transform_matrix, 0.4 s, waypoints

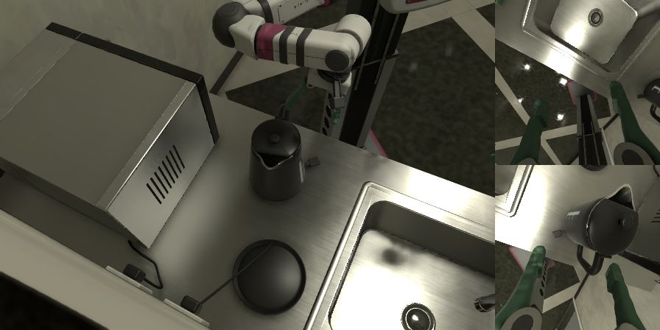R 242 -363 237, 0 -29 -96, -52 -82 24, 100. L 524 -60 316, 0 0 -100, 0 -100 0, 100. Camera 722 -619 962, -48 8 -88, 30 95 -8
right matrix: 0.854 -0.521 0.005 0.242 -0.498 -0.818 -0.288 -0.363 0.154 0.243 -0.958 0.237; gripper: 0.100
left matrix: 1.000 0.001 -0.001 0.524 0.001 -1.000 -0.001 -0.060 -0.001 0.001 -1.000 0.316; gripper: 0.100

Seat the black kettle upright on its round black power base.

right matrix: 0.880 -0.461 -0.114 0.193 -0.460 -0.768 -0.446 -0.404 0.118 0.445 -0.888 0.223; gripper: 0.060
left matrix: 1.000 0.001 0.000 0.523 0.001 -1.000 -0.001 -0.060 0.000 0.001 -1.000 0.316
